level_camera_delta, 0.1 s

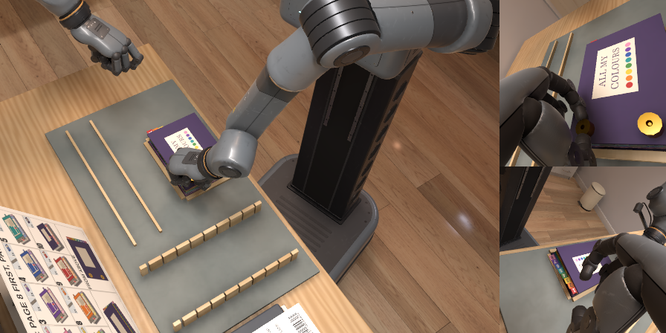R -231 917 862, 0 100 0, 93 0 -36, 18, tips 17 22 108, 26 70 109, 6 44 75, -13 40 66. L -62 1047 661, -2 100 1, 90 2 -44, 6, tips 17 -29 107, 25 -59 109, 6 -44 65, -13 -41 58. Camera 1091, 5 83 56, 100 -6 0

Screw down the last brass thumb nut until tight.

R500500500500500500499t500500500i500500500m500500500r500500500 L500500500500502500494t502490496i499512493m500499498r500500500
